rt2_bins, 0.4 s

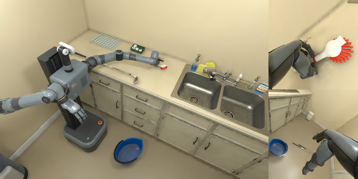R 366 -277 1136, 2 3 -100, 100 -4 2, 96, tips 17 -13 122, 29 106 123, 6 107 125, -18 107 121. L 557 713 918, 0 0 -100, 8 -100 0, 5, tips 17 -29 107, 25 -58 109, 6 -44 68, -13 -40 60. Camera 937 -665 2076, -28 61 -75, 89 46 5

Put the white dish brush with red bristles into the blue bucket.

0 128 128 128 128 128 128 0 128 128 128 128 128 128 128 128 128 128 128 128 128 129 135 128 128 128 255 128 128 128 128 128 128 128 127 125 128 127 127
